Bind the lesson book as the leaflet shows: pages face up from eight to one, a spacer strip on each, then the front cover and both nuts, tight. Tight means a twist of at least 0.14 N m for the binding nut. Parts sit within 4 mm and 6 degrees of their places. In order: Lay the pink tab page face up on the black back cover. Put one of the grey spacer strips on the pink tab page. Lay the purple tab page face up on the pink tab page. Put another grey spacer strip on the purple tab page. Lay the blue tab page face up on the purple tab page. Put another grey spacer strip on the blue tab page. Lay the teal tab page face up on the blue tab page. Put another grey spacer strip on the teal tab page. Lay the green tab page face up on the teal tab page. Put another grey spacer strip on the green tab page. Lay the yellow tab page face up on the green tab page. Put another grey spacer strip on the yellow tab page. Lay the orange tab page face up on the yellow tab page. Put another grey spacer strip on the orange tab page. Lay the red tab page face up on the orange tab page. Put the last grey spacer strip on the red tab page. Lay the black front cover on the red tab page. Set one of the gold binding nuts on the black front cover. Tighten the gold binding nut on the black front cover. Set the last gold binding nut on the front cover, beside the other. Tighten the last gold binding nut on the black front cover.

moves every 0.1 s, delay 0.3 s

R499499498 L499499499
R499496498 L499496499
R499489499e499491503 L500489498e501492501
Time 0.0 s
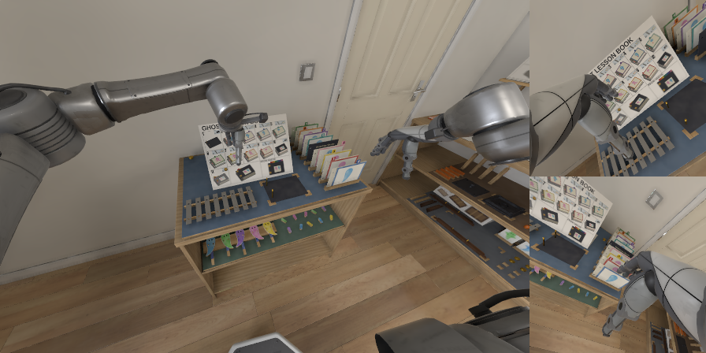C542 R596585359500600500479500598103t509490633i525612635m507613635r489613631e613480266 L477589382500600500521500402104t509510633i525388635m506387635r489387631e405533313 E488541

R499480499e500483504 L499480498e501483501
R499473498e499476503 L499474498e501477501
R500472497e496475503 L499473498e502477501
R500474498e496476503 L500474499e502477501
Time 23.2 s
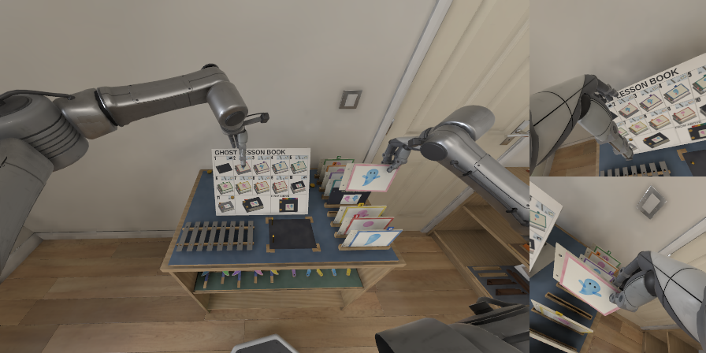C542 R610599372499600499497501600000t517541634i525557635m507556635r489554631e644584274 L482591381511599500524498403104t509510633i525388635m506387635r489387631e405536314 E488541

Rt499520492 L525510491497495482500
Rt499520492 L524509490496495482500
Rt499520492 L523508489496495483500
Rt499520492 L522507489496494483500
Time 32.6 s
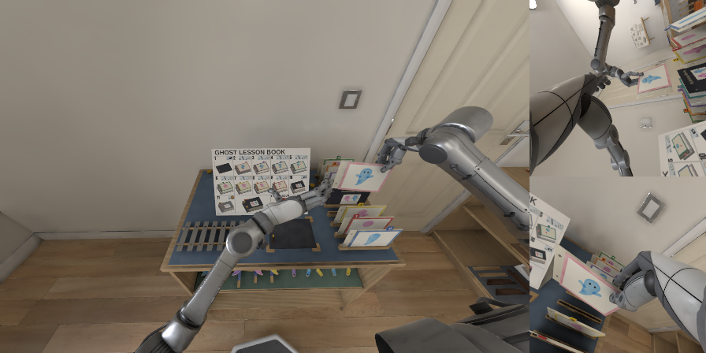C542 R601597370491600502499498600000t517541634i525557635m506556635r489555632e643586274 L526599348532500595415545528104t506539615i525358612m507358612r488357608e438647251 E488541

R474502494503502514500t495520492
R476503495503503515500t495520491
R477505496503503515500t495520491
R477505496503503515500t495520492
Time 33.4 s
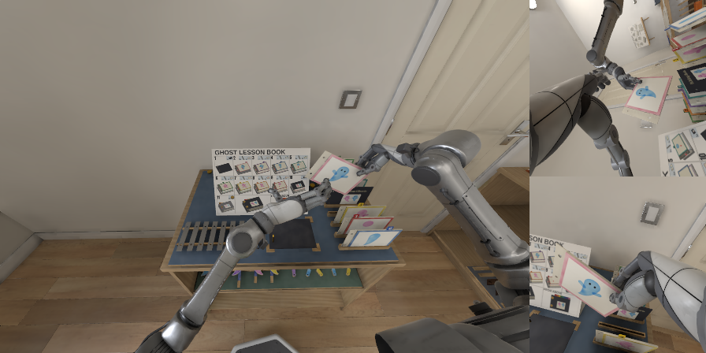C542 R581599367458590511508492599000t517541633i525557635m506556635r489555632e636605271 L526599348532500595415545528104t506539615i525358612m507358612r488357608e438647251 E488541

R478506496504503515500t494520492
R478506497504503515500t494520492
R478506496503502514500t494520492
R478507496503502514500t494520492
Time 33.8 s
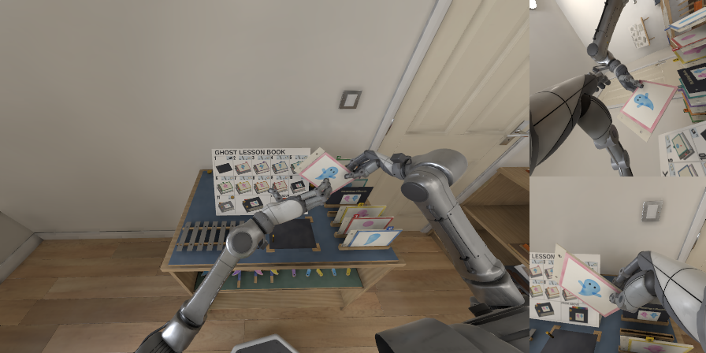C542 R570601366439577519515488598000t517541633i525557635m506556635r489555632e628617267 L526599348532500595415545528104t506539615i525358612m507358612r488357608e438647251 E488541

R478506496503503514500t494520492
R478506496503503513500t494520492
R480505496503502512500t494520492e466524489
R483505497503502511500t494520492
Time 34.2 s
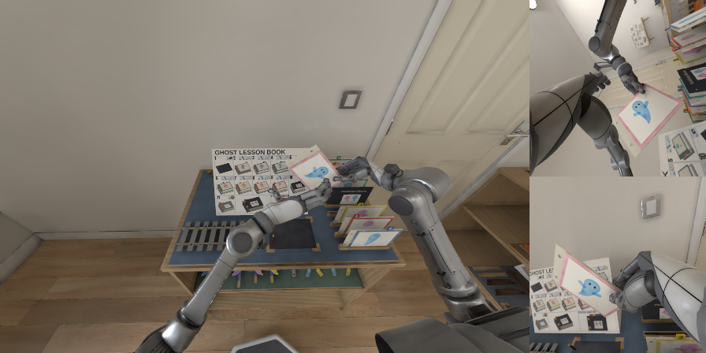C542 R561604365426563524521488597000t517541633i525557635m506556635r489555632e617629262 L526599348532500595415545528104t506539615i525358612m507358612r488357608e438647251 E488541

R485504497503502509500t494520492
R488503497502502507500t494520492
R490502497501501506500t494520492
R492501498501501505500t494520492
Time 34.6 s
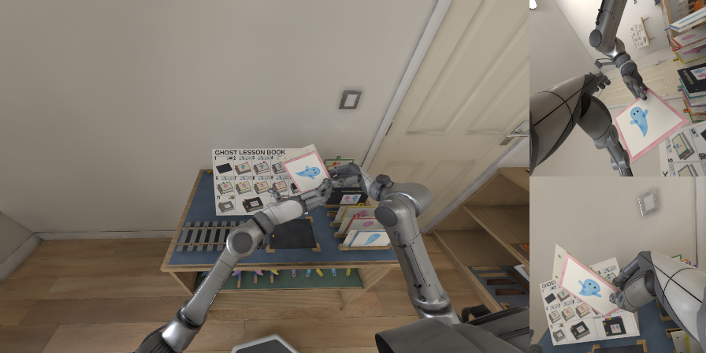C542 R554605364418550528526488596000t517541633i525557635m506556635r489555632e604639257 L526599348532500595415545528104t506539615i525358612m507358612r488357608e438647251 E488541

R493501498501501504500t494520492
Rt494520492
Rt493519492
Rt493519492
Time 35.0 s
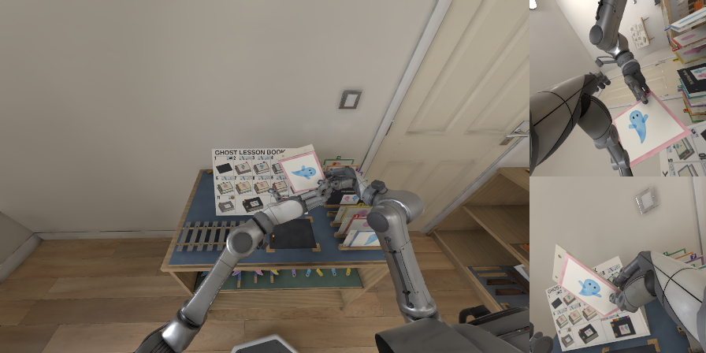C542 R550606364415542531529489595000t517541633i525557635m506556635r489555632e597643254 L526599348532500595415545528104t506539615i525358612m507358612r488357608e438647251 E488541

Rt493520492
Rt493520492
Rt493520492
Rt493520492 L499498500t500499500i500504503m500503503r500503503
Rt493519492 L501499502500499500500t501495503i500505505m500506506r500507507e497498508
Rt493519492 L502499506t500496503i500505505m500506507
Rt493519492 L502499510t501495504i500504504m500505504r500505505e493494517
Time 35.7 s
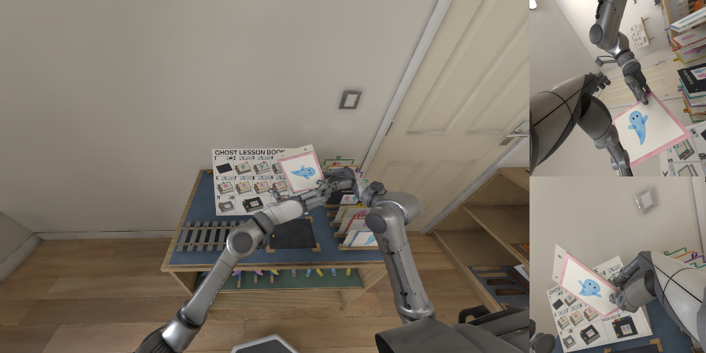C542 R549607364414540532530489595000t517541633i525557635m506556635r489555631e595643254 L526599348532500595415545528104t506539615i525358612m507358612r488357608e438647251 E488541

Rt493520492 L503499513499499499500t500496505i500505504m500505504r500505504e494492519
Rt493520492 L504500514t500498501i500501500m500501500
Rt493519492 L504500514499499500500t499490505i500506503m500504502
Rt493519492 L504499513500499500500t500499501i500502502m500501501
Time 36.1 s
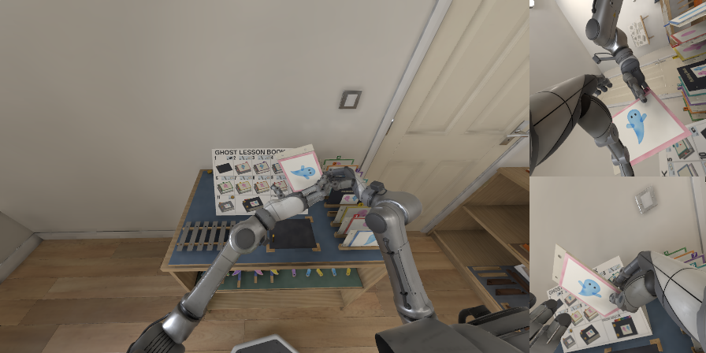C542 R549606364414540532530489595000t517541633i525557635m506556635r489555631e595643254 L527599351531500595415545528104t506534618i525364618m507364619r489364615e437645255 E488541

Rt493519492 L503499512500498500500t499495503i500501501m500501501
Rt493519492 L503500510t498490506i500504502m500503501
Rt493519492m501495498 L502499507500499499500t500502499i500499499m500499500
Rt493519492 L500500504t499499500i500501501m500501500
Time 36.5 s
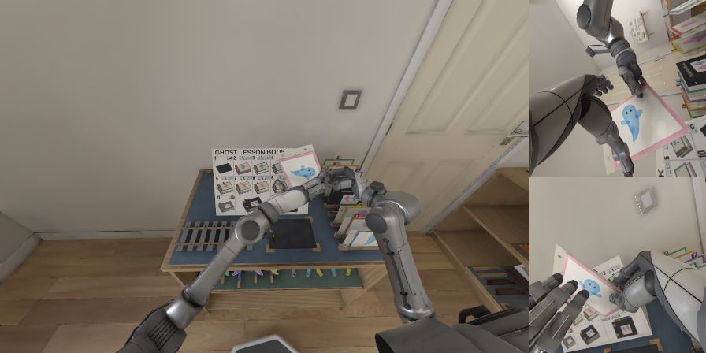C542 R549607364414540532530489595000t517541633i525557635m506556635r489554631e595643254 L529599358529501596415546526104t507528623i525369621m507368621r489367618e436643262 E488541

Rt493519492 L499499502t499508496i500498500m500499500
Rt493519492m499496498 Li500499500
Rt493519492 L500498499
Rt493519492i498491496
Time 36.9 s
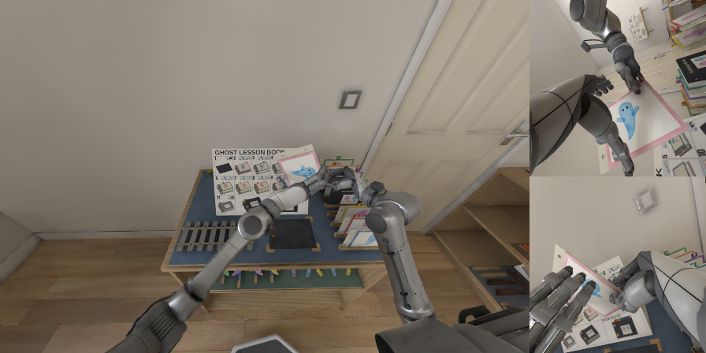C542 R549607364414540532530489595000t517540633i525557635m507556635r489555631e595643254 L530600361528501596415546524104t507526625i525369622m507369622r489367618e436641265 E488541

Rt493519492r500497499
Rt492519492 L499499500
Rt492519492 L500499502
Rt492519492 L501499505
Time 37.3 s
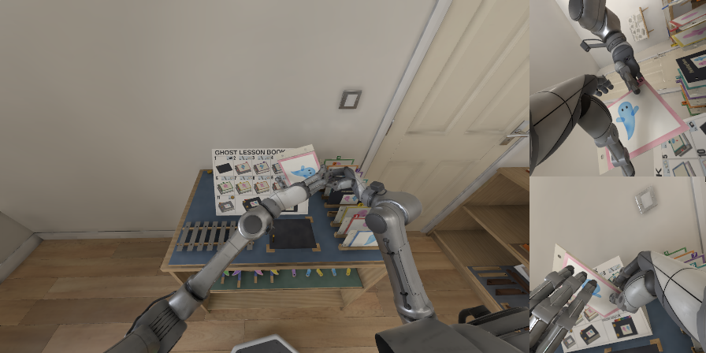C542 R549607364414540532530489595000t517540633i525557635m506556635r489555631e595643254 L530600362528501596415546524104t506531623i525368621m507368622r489367618e436640266 E488541

Rt492519493 L503498507e498494512
Rt492519493 L503499509499500500500
Rt492519493 L502501510
Rt492519492 L501501509
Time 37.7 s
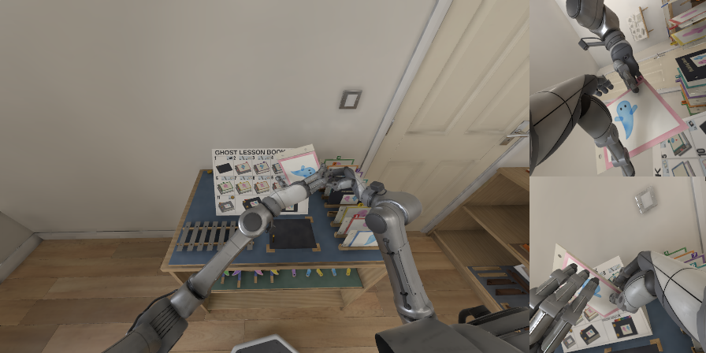C542 R549607364414540532530489595000t517540633i525557635m506556635r489554632e595643254 L530600364528501596415546524104t506531623i525368621m507368622r489367618e436640267 E488541

Rt492519492 L502500506
Rt492519492 L502499504
Rt492519492 L501499504
Rt492519492
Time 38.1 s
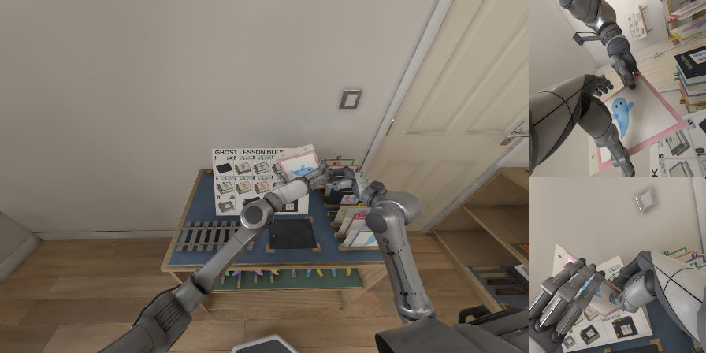C542 R549606363414540532530489595000t517540633i525557635m506556635r489554632e595643253 L532600367528502596415546524104t506531623i525368621m507368622r489367618e438639270 E488541

Rt492519492
Rt492519493 L499498499
Rt492519493m500495498
Rt492519493
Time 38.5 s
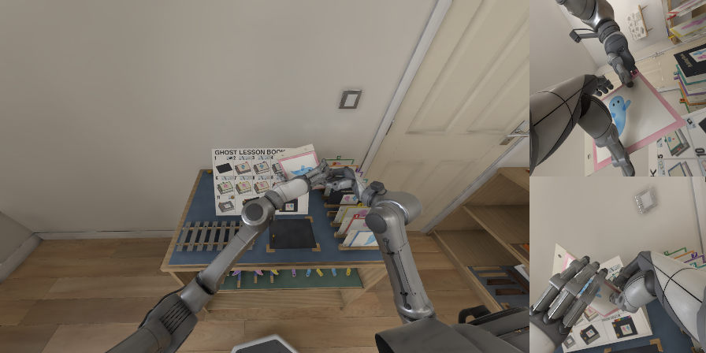C542 R549606364414540532530489595000t517540633i525557635m506556635r489554632e595643254 L532600370528502596415546524104t506531623i525368621m507368622r489367618e442639269 E488541

Rt492519492 Lt500496502i500502502m500502502r500502502
Rt492519492 Lt501492503i500506505m500506505r500506505
Rt492519492 Lt501489504i500509507m500509507r500509507
Rt492519492 Lt501490504i500510507m500510507r500510507
Rt492519493 Lt500497503i500511507m500510507r500511507
Rt492519492 Lt499508495i500502500m500500499r500505503
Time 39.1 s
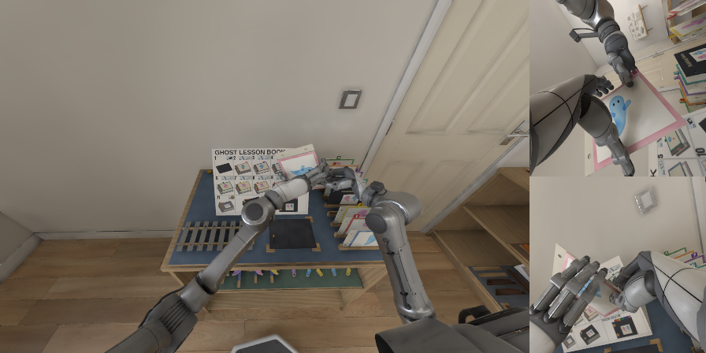C542 R549606364414540532530489595000t517540633i525557635m507556635r489554632e595643254 L532600370528502596415546524104t507529624i525369623m507369623r489369619e442639269 E488541

Rt492519492 Lt499501499i500503500m500499498r500501500
Rt492519492 Lt499491504i500504500m500501498r501500500
Rt492519492 Lt499489505i500506502m500503501
Rt492519492 Lt499489505i500507503m500505502r500501500
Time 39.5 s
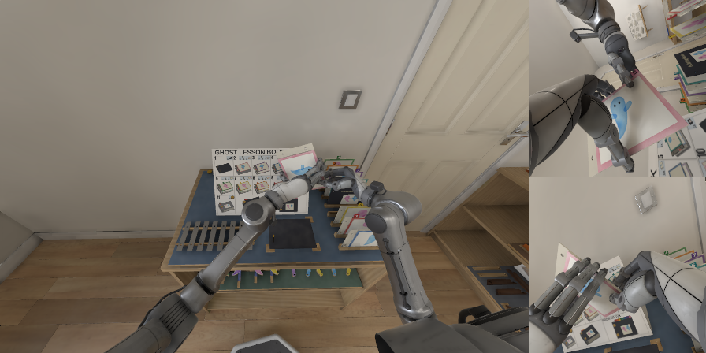C542 R549607364414540532530489595000t517540633i525558635m507555635r489553631e595643254 L532600370528502596415547524104t507525626i525379630m506380631r489381628e442639269 E488541

Rt492519492 Lt499488504r499502500
Rt492519492 Lt499489504i500507503
Rt492519492 Lt500481503i500517507m500512505r500502501
Rt492519493 Lt499487501
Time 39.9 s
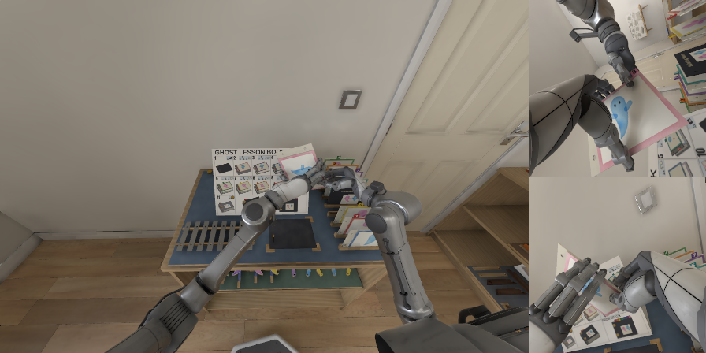C542 R549607364414540532530489595000t517540633i525558635m507555635r489553631e595643254 L532600370528502596415547524104t507522628i525380629m506380630r489380628e442639269 E488541

Rt492519493 Lt499490500i500513505
Rt492519493i497489496 Lt498499500i500504502m500501501r500500499
Rt492517494i497489496r500498499 Lt497512498i500489496m500490496r500494496
Rt492515494i498489496m499495498 Lt496525493i500479490m500485492r500492495
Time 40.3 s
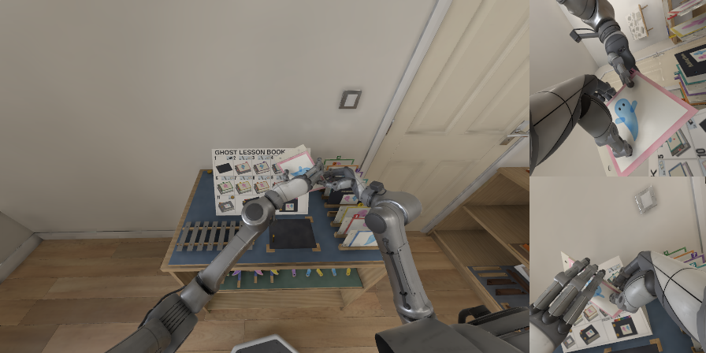C542 R549607364414541532530489595000t517541633i525558635m507555635r489553631e595643254 L532600370528502596415547524097t510504633i524392635m506390635r489382628e442639269 E488541

Rt492515494i498488495m499495497 Lt497525491i500476486m500483490r500488492
Rt492516493 Li500485490m500488493r500491494
Rt492516493 Li501492494m500491495r500494496
Rt492516494 Lm500495497
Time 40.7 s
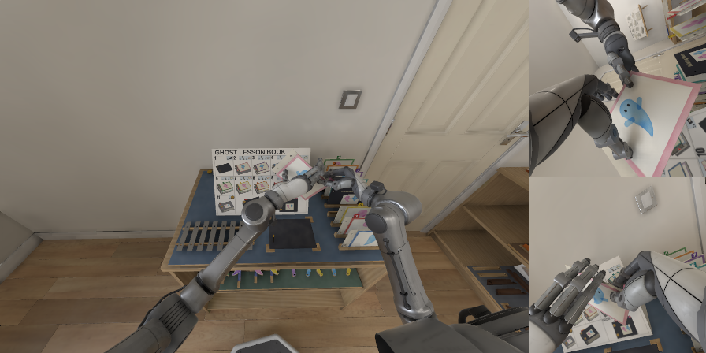C542 R549606364414540532530489595000t518544633i524557635m507554635r489552631e595643254 L532600370528502596415546524104t509509632i524389635m506386633r489379626e442639269 E488541

Rt492516494 Lt500501499i500498499r500499499
Rt492516493
Rt492516493 Lt500501499
Rt492516493 Lt500501499
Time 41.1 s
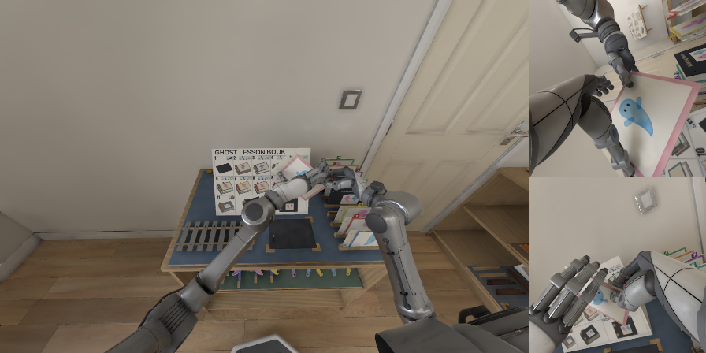C542 R549606364414540532530489595000t518544633i525557635m506554634r489552631e595643254 L532600370528502596415546524104t506529624i525369622m507369623r488368619e442639269 E488541

Rt492516493
Rt492516494
Rt492516494 L499498496
Rt492516494m500496498 L497498490
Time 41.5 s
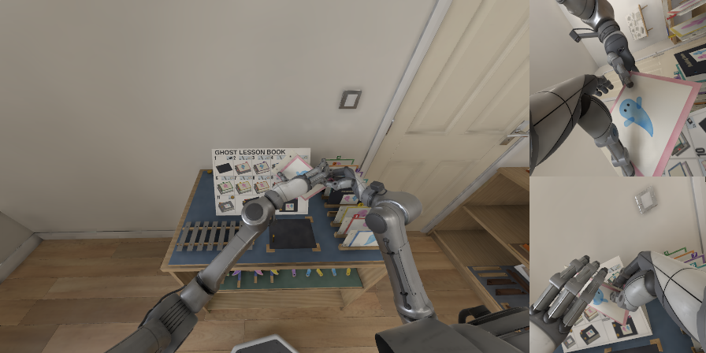C542 R549606364414540532530489595000t518544633i525557635m506554634r489552631e595643254 L532600370528502596415546524104t506531623i525368622m507368622r488367618e442639269 E488541

Rt492516493 L494498484
Rt492516493r500499500 L489498478
Rt492516493 L486498474e453487512
Rt492516493 L482498474
Rt492516494r500498499 L483499476
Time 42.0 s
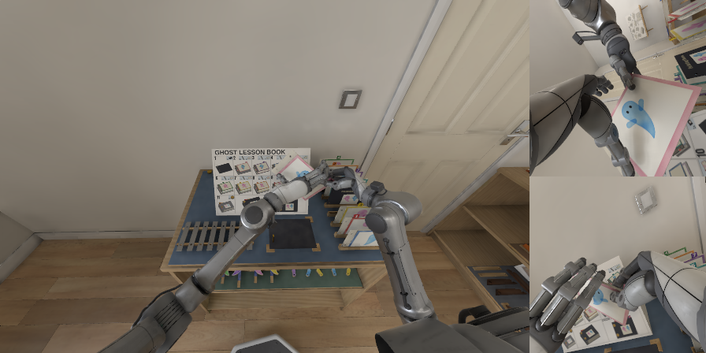C542 R549606364414540532530489595000t518544633i525557635m506554634r489552631e595643254 L531600367528502596415546524104t506531623i525368622m507368622r488367618e436638270 E488541

Rt492516494 L485498480
Rt492516494 L488498484
Rt492516493 L490498489
Rt492516493 L493499492
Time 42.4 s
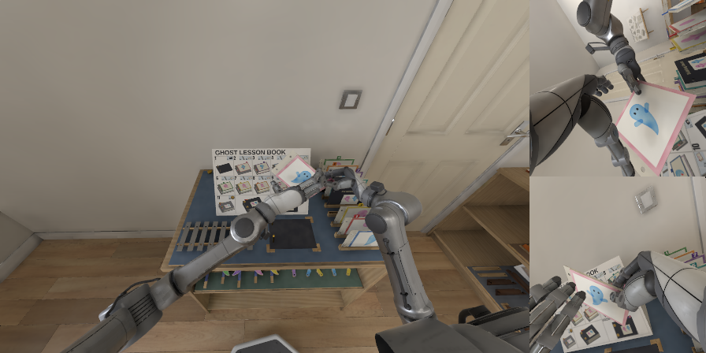C542 R549607364414540532530489595000t518544633i525557635m506554634r489552631e595643253 L525600357528502596415547524104t506531623i525368622m507368622r488367618e419634273 E488541

Rt492516493 L496499496
Rt492516493i498488495
Rt492516494
Rt492516493
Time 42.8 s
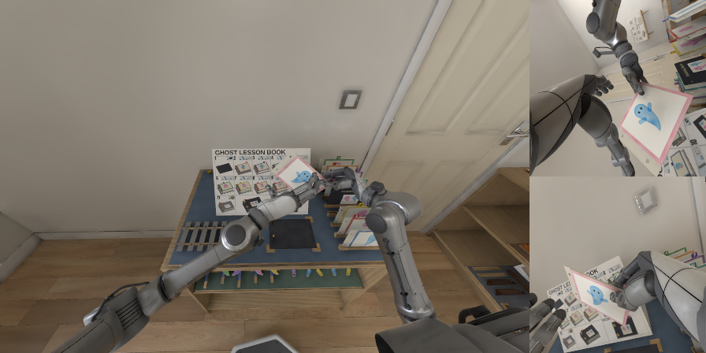C542 R549607364414540532530489595000t518544633i525557635m506554634r489552631e595643254 L521600352528502596415546524104t506531623i525368622m507368622r488367618e413633271 E488541

Rt492516494i497489496 Li500501501
Rt492517494i497490496 Lt500496503i500505505m500502502r500501501
Rt492516493 Lt501489507i500510508m500508507r500505504
Rt492517493i498488494 Lt502483508i500515510m500512509r500509508
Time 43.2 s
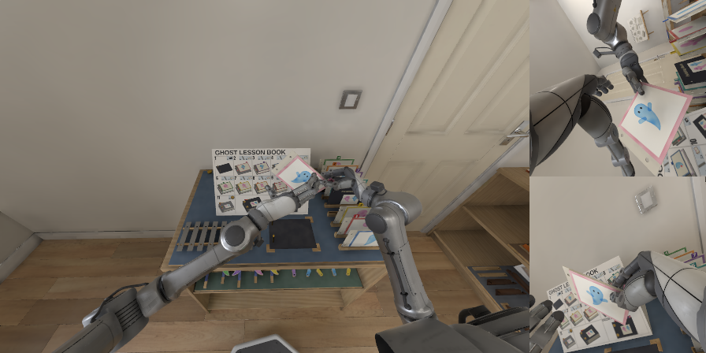C542 R549607364414540532530489595000t517543633i525556635m506554634r489552631e595643254 L521600352528502596415546524104t506531623i525368622m507368622r488367618e413634271 E488541

Rt492517493 Lt502484506i500515508m500515509r500512509
Rt492517494i498488495m500496499 Lt501491504m500512507r500515509
Rt492517493i497490496 Lr500510505
Rt492517493 Lt500499501m500503501
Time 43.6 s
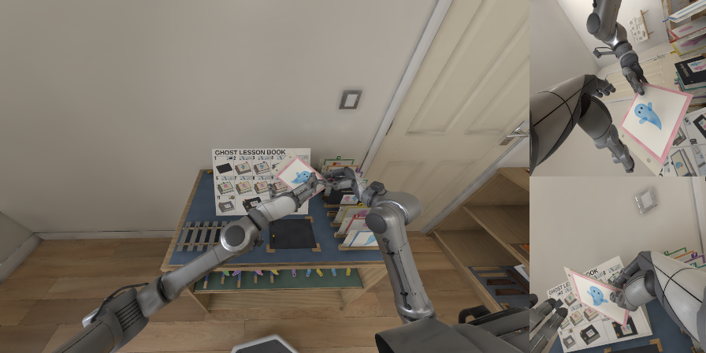C542 R549607364414540532530489595000t517543633i525556635m506554634r489552631e595643254 L521600352528502596415546524104t508520629i525377630m506375629r488372623e413634271 E488541

Rt492517493i497489496
Rt492517493i498488495 L499499498501500501500t500498501i500502501m500502500r500502500
Rt492517493 L499499498502500502500
Rt492517493 L498498497504499504500t500497501i500503501m500503500r500503500
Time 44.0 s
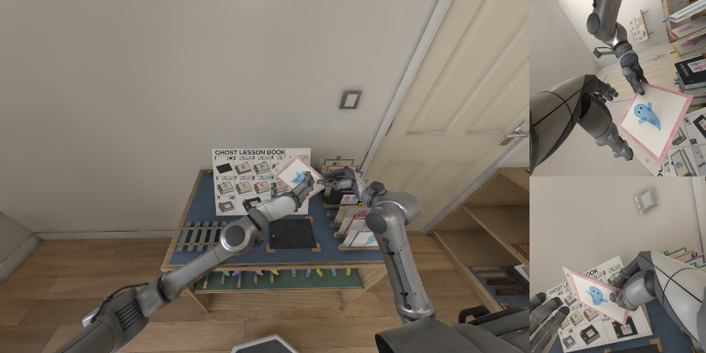C542 R549607364414540532530489595000t517543633i525556635m507554635r489552631e595643254 L521600352528502596415546524104t509511633i525387635m506387636r489386631e413634271 E488541

Rt492518493i497490496 L497498496507498506500t500496501i500503501m500501500
Rt492518493 L497498495509498508500t500501500i500499500r500502500
Rt492518493 L497499494510498510500t500499500i500501500m500502500r500502500
Rt492518493i497489495 L496499495512497512500t500497500i500502500m500504500r500504500
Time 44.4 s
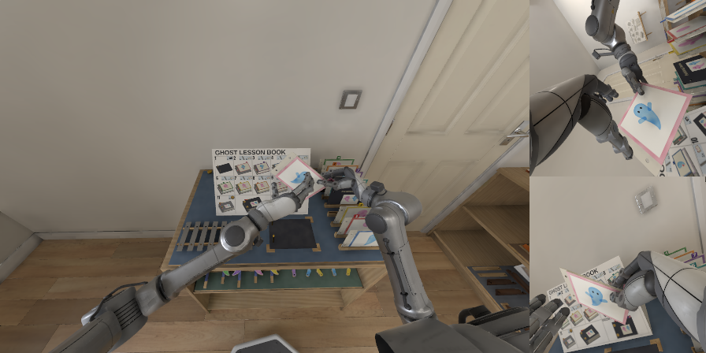C542 R549607364414540532530489595000t517543633i526555635m507554635r489553631e595643254 L521600352528500596413543525103t509509633i524390636m506389636r489388631e412632272 E488541

Rt492517493 L495500495513497513500t500497500i500501499e484482515
Rt492518493 L495499496513497513500m500503500r500503500
Rt492518493 L495499497512497512500i501496498m500502500
Rt492518493i496490496 L495500498512497512500m500503500r500503500
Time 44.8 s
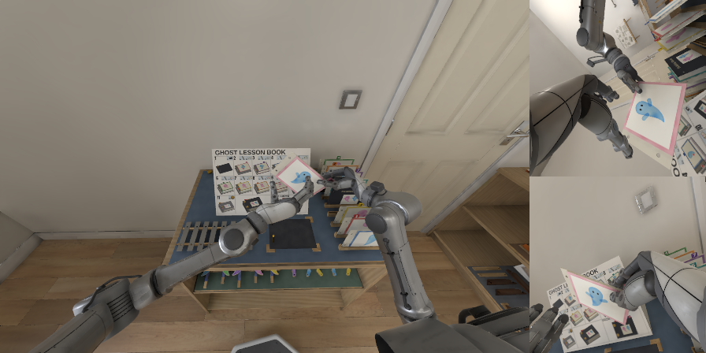C542 R549607364414540532530489595000t517543633i526556635m507554635r489553631e595643254 L519599350525490596407527527097t509507634i524395637m506392635r489392631e407628275 E488541

Rt492518493 L495500497513497512500t500499499i501491497
Rt492518493i497489495 L494499497513497513500t501496500m500503500r500503500
Rt492517493i497486494 L494499497513497512500t501495500
Rt492517493i497487494r500499499 L494499497513497512500t501495500m500503500r500503500
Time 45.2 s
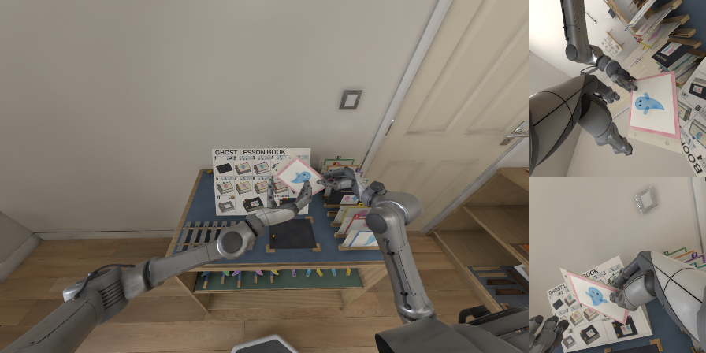C542 R549607364414540532530489595000t517543633i526555635m507554635r489553631e595643253 L518599349524479595404508526092t510504634i524397637m506395635r489394631e402622280 E488541

Rt492518493 L494500498513497512500t500496501i500498500m500501500r500501501e491485509
Rt492518493i498487494r500499500 L494500498513497512500t500499500i500496499r500502501
R499499499t492518493 L494500499513497512500t500498500i500500499m500503500r500502500
Rt492518493 L494499498513497512500i500505500m500504500r500504500
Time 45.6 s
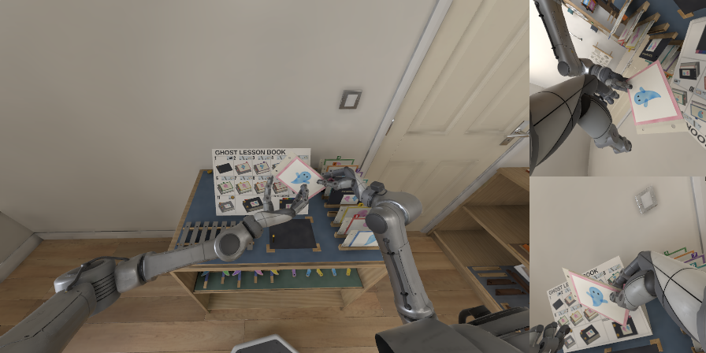C542 R549607364414540532530489595000t517543633i524556635m507553635r489552631e595643253 L516598349525464590403484520087t510499634i525393636m506399635r489398631e398617283 E488541

Rt493518493i497488495r500498499 L494499498513497512500t500497500i500508500
Rt493518492i497489495r500497499 L494499499513497512500t501497500i500509500m500503500r500503500
Rt493518493 L494500499513497512500t500500499m501500500
Rt492518493i498487495m500495498r500498499 L494500499513497512500t500495500i500499500m500502500r500502500e493485508
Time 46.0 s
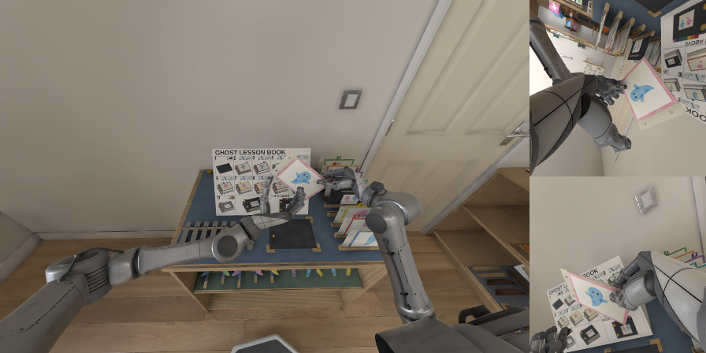C542 R549607364414540532530489595000t517543633i525555635m507554635r489553632e595643253 L514598348528452583407464511083t511497634i525394636m506402635r489401631e395611286 E488541

Rt492518493 L494499499513497512500t500499500i500499500m500501500r500501500
Rt492518493m499496498 L494499500513497512500t500497501i500503500m500505500r500504500
Rt493519492i497489495 L495499500513498512500t500497500i500506500m500504500r500503500
Rt493519492i497490495 L495499500513498512500t501496500i500508500m500504500r500504500
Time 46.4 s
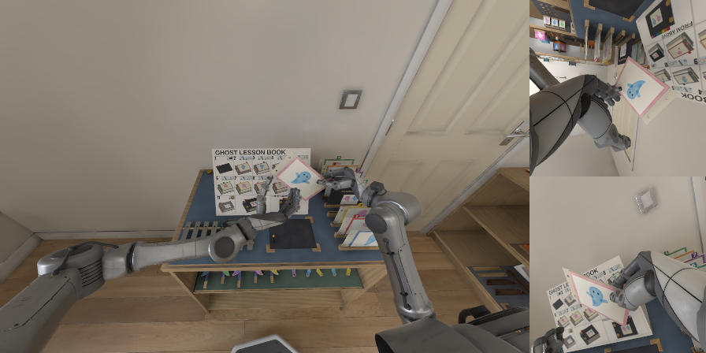C542 R549607364414540532530489595000t517543633i525556635m507553635r489552631e595643253 L512598348534443575415448499075t511494634i525401636m507404635r489404631e392606289 E488541

Rt493519492m500495497 L495498500513497512500i500503500
Rt493518492 L495499500513497512500t500497500i500503500m500503500r500503500
Rt493518492 L495499500513497512500i500503500
Rt493518493m499496498 L495499501513497512500t501497500m500503500r500503500
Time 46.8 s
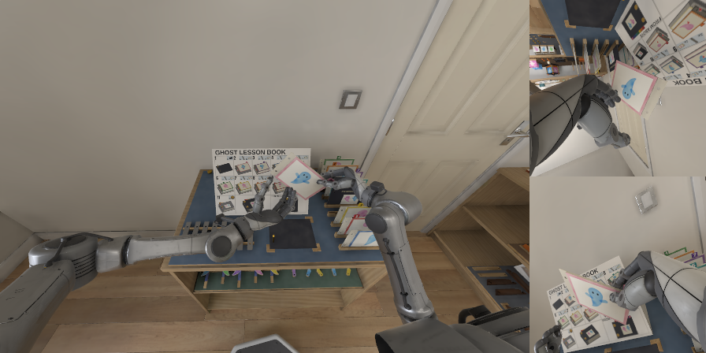C542 R549607364414540532530489595000t517543633i526555635m506553635r488553631e595643253 L510597348542437565426435485066t512490634i525406636m507409635r489408631e390601291 E488541

Rt493518493 L495499502513497512500i500504500e497487506
Rt493518493 L495499502514497512500t501497500i500504500m500503500r500503500
Rt493518492m500495497 L495499502514497512500t500497500i500501500m500502500
Rt493518492 L495499502513498512500t500492499i500504499m500503499r500503500
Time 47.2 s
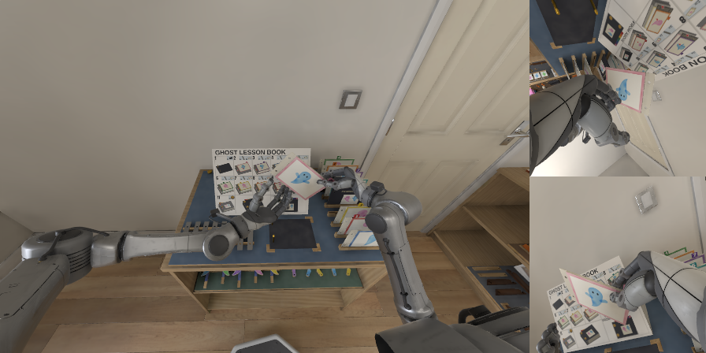C542 R549607364414540532530489595000t517543633i526555635m507553635r488553631e595643253 L509597348551434555439427469060t512487634i525410636m507412636r489411631e388597292 E488541

Rt493518493 L495499502513498512500t500499500m500502500
Rt493518493m500496498 L495499502513497511500t499500500i500501500m500501500r500503500
Rt493518493 L496499503513497511500t500496500i500503500m500502500e499489505
Rt493518493 L496499503513497512500t500500501i500501500m500501500
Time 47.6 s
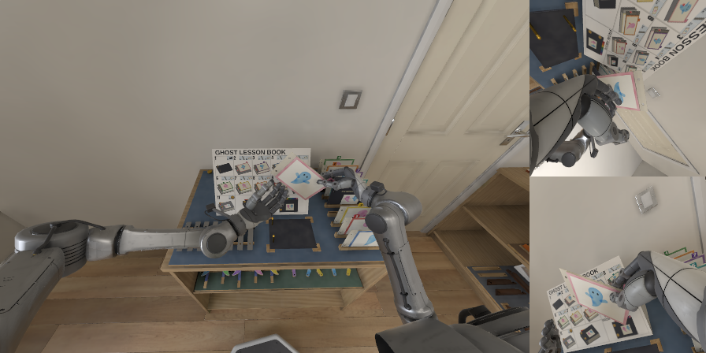C542 R549607364414540532530489595000t517543633i526555635m507553635r488553631e595643253 L507597348561434544453425453051t513482634i525414636m506415635r489414631e387592294 E488541

Rt493518493 L496499503514497512500t500498500i500503500m500504500r500502500
Rt493518493 L496498503514497512500t500495499i500503500m500502500
Rt493518493 L495499504513497512500t500499500i500501500m500501500
Rt493518493 L495499504513497512500i500501500m500501500
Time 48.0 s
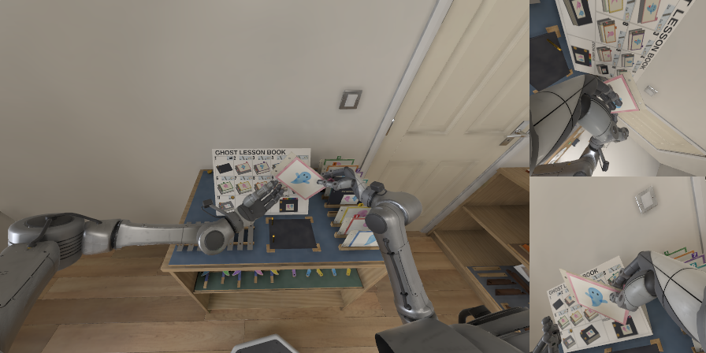C542 R549607364414540532530489595000t517543633i526555635m507553635r488553631e595643253 L506597349570438534468429438046t514479634i525418635m506417635r489417631e386588296 E488541

Rt493518493 L495499505513497512500e499487505
Rt493518493 L496498505513497512500
Rt493518493 L496498505513497512500
Rt493518493 L496498505513497512500
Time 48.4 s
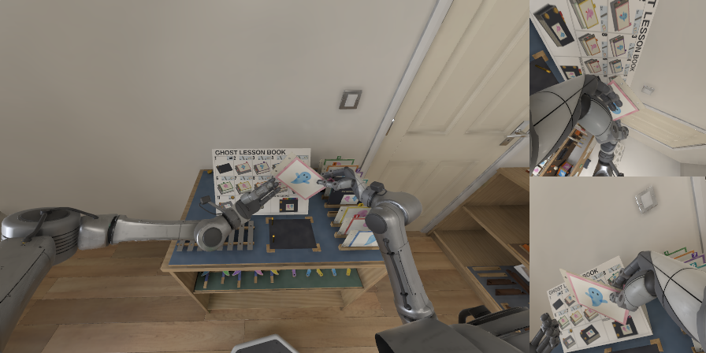C542 R549607364414540532530489595000t517543633i526555635m507553635r488553631e595643253 L505598351579445526482438424043t514479634i525420635m506419635r489419631e385584297 E488541

Rt493518493 L495499505513497512500
Rt493518493 L495498506513497512500
Rt493518493 L495498506513497512500
Rt493518493 L495498506513497512500
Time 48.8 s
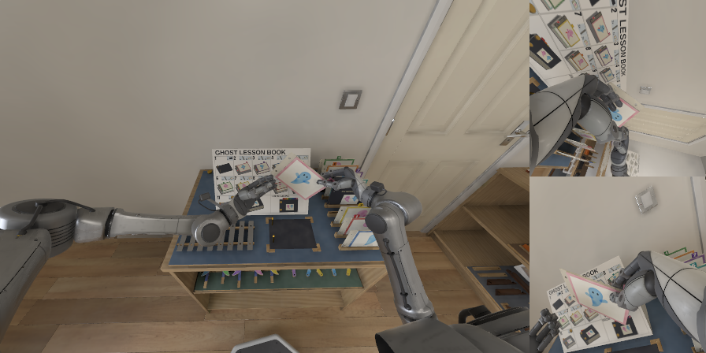C542 R549607363414540532530489595000t517543633i526555635m507553635r488553631e595643253 L504598353587456520495451413043t514479634i525420635m506420635r489419631e385580299 E488541

Rt493518493i497489495 L494498506513497512500
Rt493518493 L494497506513497512500e500487504
Rt493519492 L494498506512497511500
Rt493519493 L495497506510498510500
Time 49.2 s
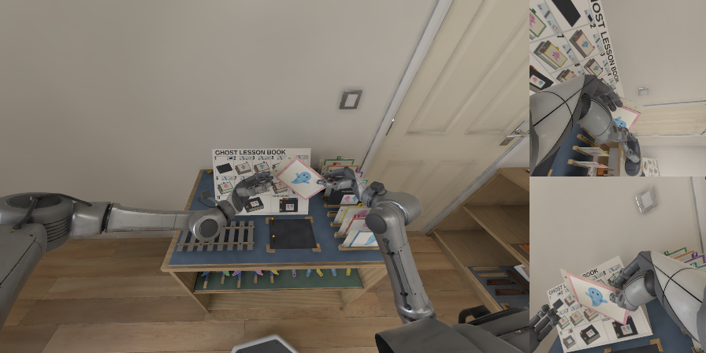C542 R549607363414540532530489595000t517543633i526555635m507553635r488553631e595643253 L502598356593468517506468405043t514479634i525420635m506420635r489419631e384576300 E488541

Rt493519493i496490496 L496498504509498508500
Rt493519493 L497498503508498507500
Rt493518493i497489495 L497498503507498506500
Rt493518493i497486494 L497498503505499505500
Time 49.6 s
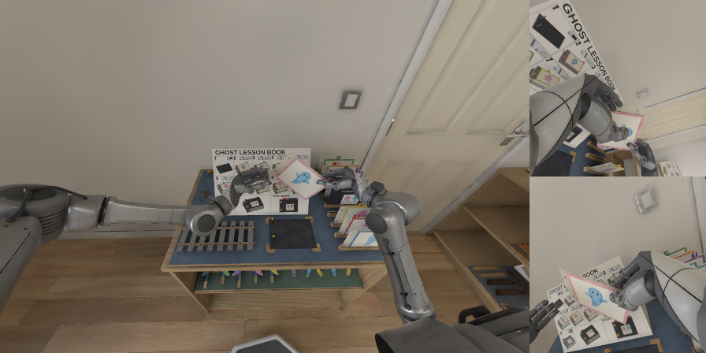C542 R549607363414540532530489595000t517543633i526555635m507553635r488553631e595643253 L500598359597481516514486402043t514479634i525420635m506420635r489419631e384571301 E488541

Rt493518493 L498498501504499503500
Rt493518493i497487495 L498499500502499502500
Rt493518492i498487494
Rt493518492r500499500
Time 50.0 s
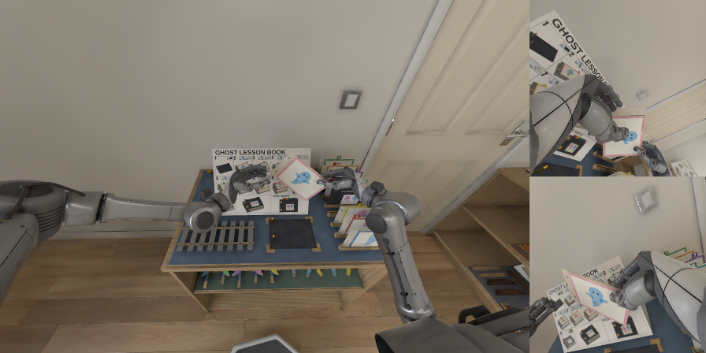C542 R549607363414540532530489595000t517543634i525556635m507553635r489553631e595643253 L499598361598488517517497401043t514479634i525420635m506420635r489419631e384569301 E488541

Rt493518493i497488495
Rt493519493i497490496r500497499
Rt493519493
R500498500501498501500t493519492i497489495
